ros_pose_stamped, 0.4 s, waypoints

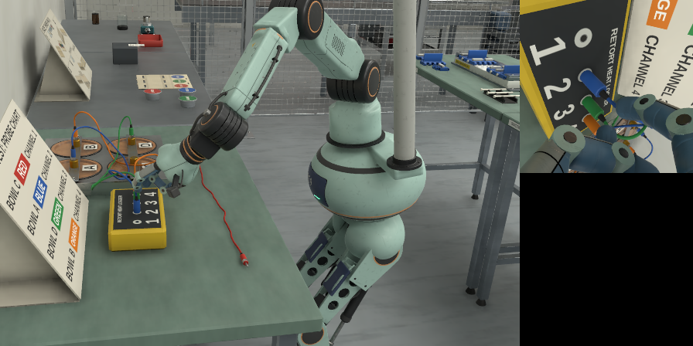R 558 316 113, 57 -44 -69, 55 -42 72, 26, tips 0 29 102, 15 9 146, -15 9 146. Base. Camera 641 1574 689, -24 -89 -39, -97 24 5
pose: {position: {x: 0.5585, y: 0.3162, z: 0.1132}, orientation: {x: 0.825, y: 0.407, z: 0.175, w: 0.350}}
gripper: {position: 0.0263}
thumb: {thumb_x: 0.0000, thumb_y: 0.0286, thumb_z: 0.1020}
index: {index_x: 0.0150, index_y: 0.0091, index_z: 0.1464}
middle: {middle_x: -0.0150, middle_y: 0.0087, middle_z: 0.1463}
base: {forward: 0.0000, left: 0.0000, turn_left: 0.000}

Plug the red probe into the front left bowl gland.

pose: {position: {x: 0.5200, y: 0.3353, z: 0.1709}, orientation: {x: 0.919, y: 0.327, z: 0.138, w: 0.172}}
gripper: {position: 0.0260}
thumb: {thumb_x: 0.0000, thumb_y: 0.0285, thumb_z: 0.1016}
index: {index_x: 0.0156, index_y: 0.0096, index_z: 0.1464}
middle: {middle_x: -0.0152, middle_y: 0.0088, middle_z: 0.1464}
base: {forward: -0.0001, left: 0.0002, turn_left: 0.000}
